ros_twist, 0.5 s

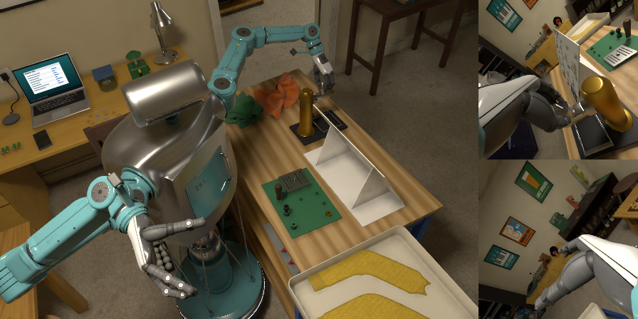R 408 -358 642, 93 37 0, 35 -89 -29, 96, tips 15 -12 123, 21 106 124, 4 106 125. L 242 675 238, 2 -1 -100, -90 45 -2, 25, tips 17 -28 124, 23 -69 125, 6 -67 125. Base. Camera 695 -556 1223, -42 54 -73, 85 51 -11

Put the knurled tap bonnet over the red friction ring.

right_twist: {linear: {x: 0.000, y: 0.000, z: 0.000}, angular: {x: 0.00, y: 0.00, z: 0.00}}
right_gripper: {position: 0.096}
right_thumb: {thumb_x: 0.000, thumb_y: 0.000, thumb_z: 0.000}
right_index: {index_x: 0.000, index_y: 0.000, index_z: 0.000}
right_middle: {middle_x: 0.000, middle_y: 0.000, middle_z: 0.000}
left_twist: {linear: {x: 0.004, y: -0.001, z: 0.001}, angular: {x: 0.01, y: 0.01, z: -1.66}}
left_gripper: {position: 0.011}
left_thumb: {thumb_x: 0.000, thumb_y: 0.000, thumb_z: 0.000}
left_index: {index_x: 0.000, index_y: 0.000, index_z: 0.000}
left_middle: {middle_x: 0.000, middle_y: 0.000, middle_z: 0.000}
cmd_vel: {linear: {x: 0.000, y: 0.000}, angular: {z: 0.000}}
